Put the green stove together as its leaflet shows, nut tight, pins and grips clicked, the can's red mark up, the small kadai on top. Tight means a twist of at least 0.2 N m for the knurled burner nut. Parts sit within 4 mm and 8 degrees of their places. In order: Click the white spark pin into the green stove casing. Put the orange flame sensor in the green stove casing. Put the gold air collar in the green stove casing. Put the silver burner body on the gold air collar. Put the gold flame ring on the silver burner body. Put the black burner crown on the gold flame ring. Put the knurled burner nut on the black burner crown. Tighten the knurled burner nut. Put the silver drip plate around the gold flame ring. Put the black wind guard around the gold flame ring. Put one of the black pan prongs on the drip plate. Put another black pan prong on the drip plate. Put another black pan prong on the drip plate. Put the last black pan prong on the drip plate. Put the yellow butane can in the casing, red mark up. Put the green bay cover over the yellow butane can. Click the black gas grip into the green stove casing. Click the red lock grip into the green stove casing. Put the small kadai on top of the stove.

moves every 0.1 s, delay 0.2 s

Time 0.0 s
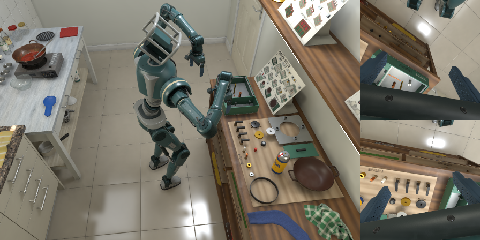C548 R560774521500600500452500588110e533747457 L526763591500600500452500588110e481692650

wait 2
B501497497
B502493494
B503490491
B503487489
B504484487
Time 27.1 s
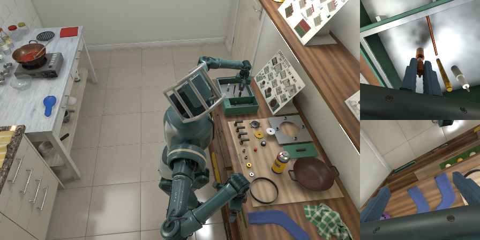C548 R555774367500600500516500599110e494747334 L612825612500600500408500540012e539756599

L500508500500501500500
L500506500
hold
hold
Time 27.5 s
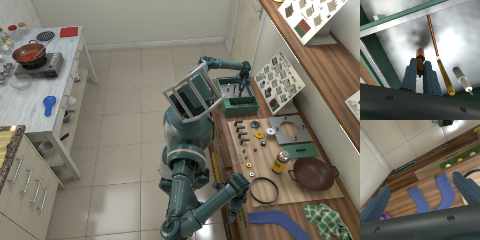C548 R555774367501600500516500599110e494747334 L612828613500600500409500541012e540756599

hold
L500504500
L500509500
L500511500
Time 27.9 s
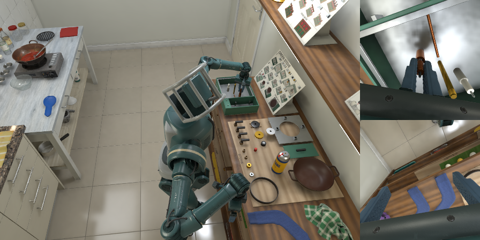C548 R555774367500600500516500599110e494747334 L612829613500600500409500541012e540756599

L500509500
hold
L500507500
hold
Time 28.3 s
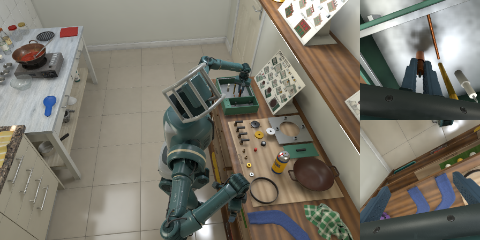C548 R555774367501600500516500599110e494747334 L612831613500600500409500541012e541755599

hold
L500505500500500500509
L500502500
L500501500500500500509
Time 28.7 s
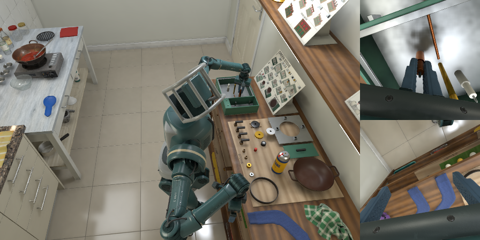C548 R555774367501600500516500599110e494747334 L612831613500600500409500540013e541756599

L501500500
L501498500
L501495500
hold
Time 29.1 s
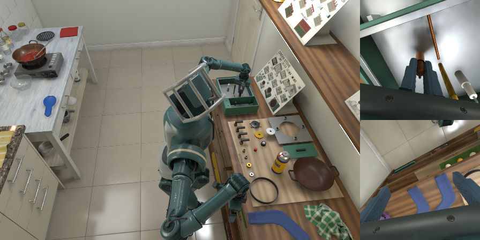C548 R555774367500600500516500599110e494747334 L612832613500600500409500540013e541756599

hold
hold
hold
L501499500500500500515
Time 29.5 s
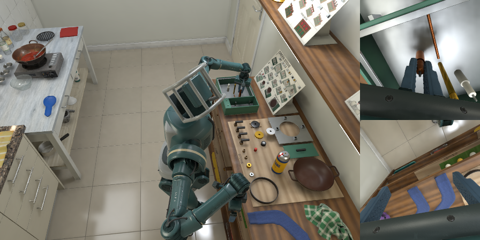C548 R555774367500600500516500599110e494747334 L612831613500600500409500540013e541756599

L501499500500500500513
hold
L499500500
hold
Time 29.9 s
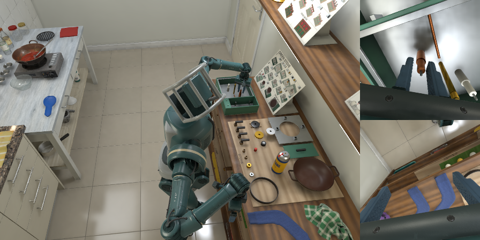C548 R555774367500600500516500599110e494747334 L612830613500600500409500540026e541755599

hold
hold
L500492500
L500482500500500500520
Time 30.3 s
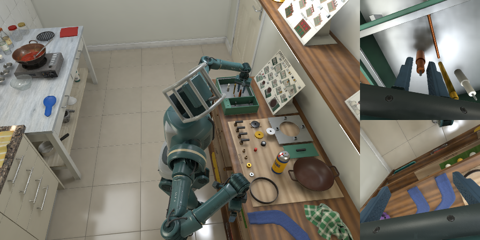C548 R555774367500600500516500599110e494747334 L612830613500600500409500540026e541755599

L500474501
L499471498
L499472484498499501500
L498476467497497501500
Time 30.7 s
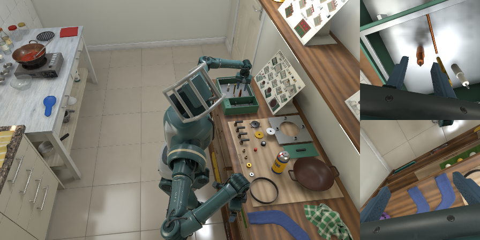C548 R555774367500600500516500599110e494747334 L612821612500600500409500540046e538756599

L499484453496496502500
L499492445496495502500
L498497442496495502500
L496499439495495502500
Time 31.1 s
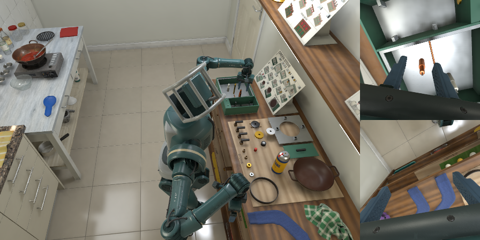C548 R555774367500600500516500599110e494747334 L611813595499600495407500536046e537756600

L496500439495494502500
L497500440495494502500
L497501439495494501500
L498503438495495501500
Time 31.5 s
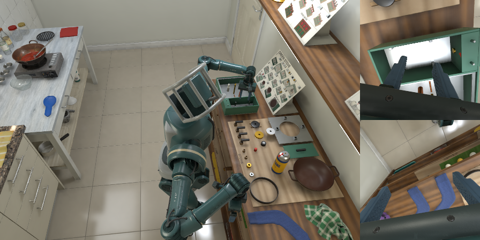C548 R555774367500600500516500599110e494747334 L609813570497599489404500528046e540755599

L497504439494495501500
Re500500501 L498504440494494501500e524491493
L497505441495494501500e526489491
Re500499500 L496506441495495501500e529489488
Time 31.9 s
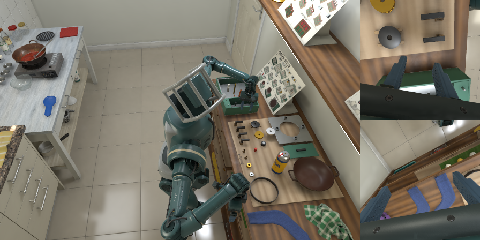C548 R555774367500600500516500599110e494747334 L608815545496598482402500520046e549753597

L495508441495495501500e532493486
L496508441495494500500e533493484
L496508440495494500500e536493480
L496508440494495500500e537494476
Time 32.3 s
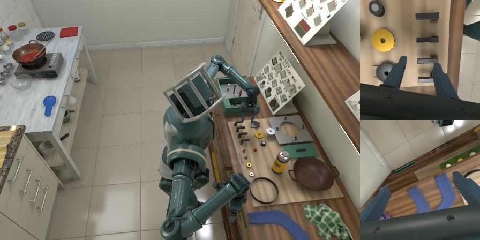C548 R555774367500600500516500599110e494747334 L606817520497597476401500512046e562749591

L497508442494495500500
L498509442495494500500
L499508440495494500500
L499509439495494500500e537501460
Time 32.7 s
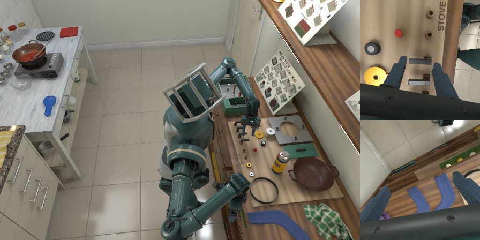C548 R555774367500600500516500599110e494748334 L604821496498595469400500504046e578747579

L498510441495494499500e534501457
L498511443495494499500
L498513447495494499500
L499516454495494499500
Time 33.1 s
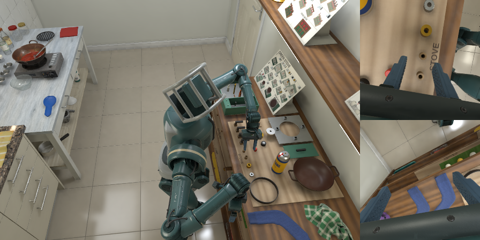C548 R555774367500600500516500599110e494747334 L603825471501593463400500496046e592748561

L501518470
L501519488
L502513499
hold
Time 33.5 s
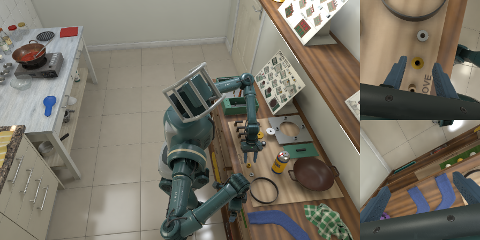C548 R555774367500600500516500599110e494747334 L602832458504591459400500491046e597754550

L501501500
hold
L500501500
L500506501
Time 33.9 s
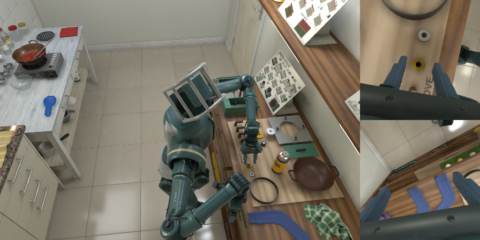C548 R555774367500600500516500599110e494747334 L602833458504591459400500490046e597755550

L500512502500499500490
L500515501e501505498
L501514500500500500500
L501509500
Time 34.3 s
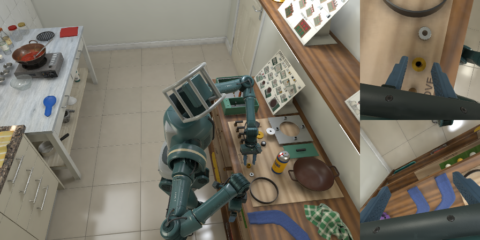C548 R555774367500600500516500599110e494747334 L602837459504591459401500490036e598757550

hold
hold
L500500500500500500481
hold
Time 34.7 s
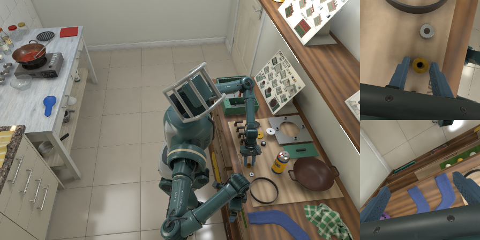C548 R555774367500600500516500599110e494747334 L602840459504591459401500490036e598758549

hold
hold
L500500500500500500490
L500500500500500500490
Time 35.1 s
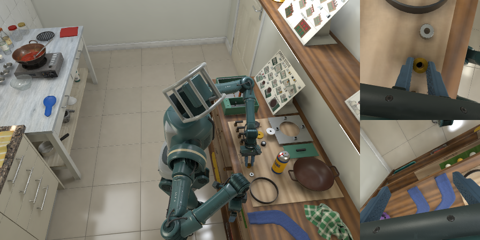C548 R555774367500600500516500599110e494747334 L602840459504591459401500490024e598758549

L500499500
L500493500
L500487500
L500485500
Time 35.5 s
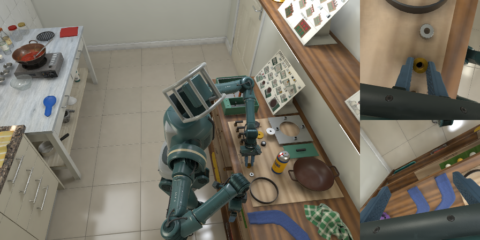C548 R555774367500600500516500599110e494747334 L602839459504591459401500490024e598757549

L500486501
L500491501
hold
hold
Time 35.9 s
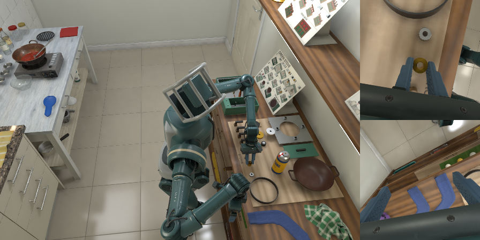C548 R555774367500600500516500599110e494747334 L602833459504591459401500490024e597754551

hold
L500492503
L500484509500499500500
L501480524500494500500
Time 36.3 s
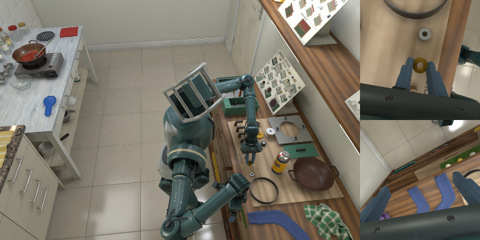C548 R555774367500600500516500599110e494747334 L602832460504591459401500490024e597754551

L501482540500490501500e479487540
L501483551500486500500e470489549
L500484555500484500500e463491551
L500485557501483500500
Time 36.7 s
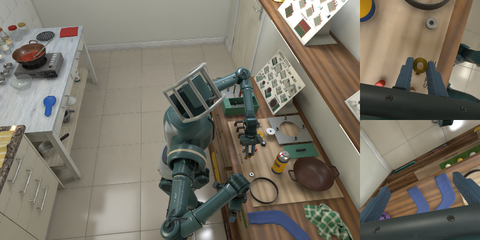C548 R555774367500600500516500599110e494747334 L603824474509591459403500477024e589749566

L500487556501482501500
L499490557501480501500
L500491559500478500500
L501491559500477500500
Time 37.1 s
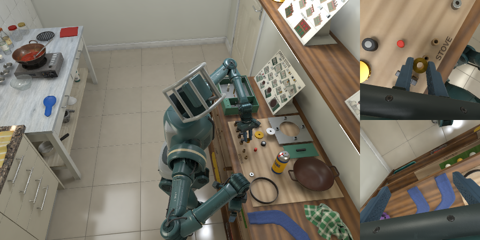C548 R555774367500600500516500599110e494747334 L603819498519591464412500453024e569749586

L502491560500476500500
L501491559501475501500
L501490560501474500500
L500489560501475500500e445518507
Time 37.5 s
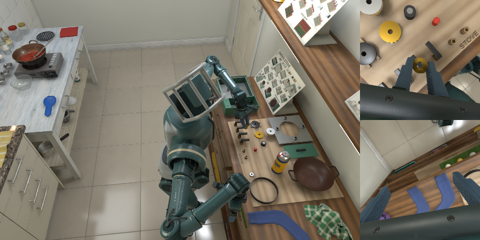C548 R555774367500600500516500599110e494747334 L604815522530591472433499426024e544754598

L500489561501474500500e450518503
L500491561500474501500e457517499
L501492563500474500500e461514497
L500493561501475500500e469511496
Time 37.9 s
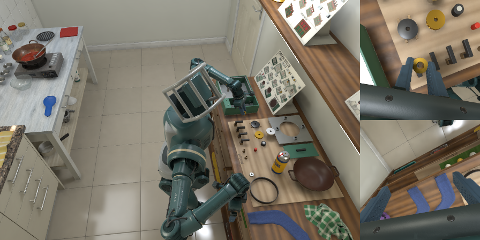C548 R555774367500600500516500599110e494747334 L604810548538591485465499406024e522761600

L499493561501475500500e476509495
L499493560501476500500e480507496
L498494561500477500500e485505496
L497494560500477500500e488503497
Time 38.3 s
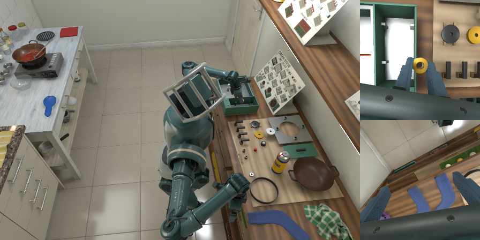C548 R555774367500600500516500599110e494747334 L604807573541591499500500400024e511765598

L497494559501477500500e494502498
L498494559501477500500e499502499
L499495560500477500500e504498501
Re500499500 L499494560501478500500e507497502
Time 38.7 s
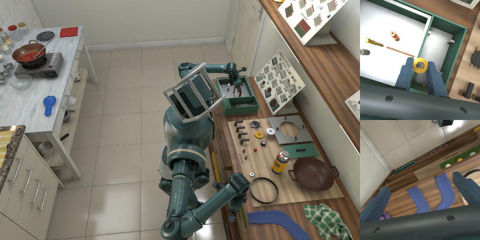C548 R555774367500600500516500599110e494747334 L603805598539591513532499405024e507767598

L499496556501479500500e508498502
L500506539501485500500
L500519520501492500500
L500522507
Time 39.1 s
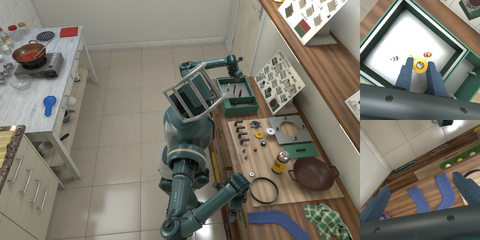C548 R555774367500600500516500599110e494746334 L602805620534591523558499418024e510766598

L500518501500500500500
L500510499
L500504499
hold
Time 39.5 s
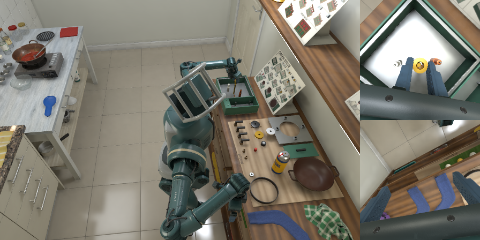C548 R555774367500600500516500599110e494746334 L602812622533591524559500420024e510765598

hold
L500504499
L499508499
L499510500
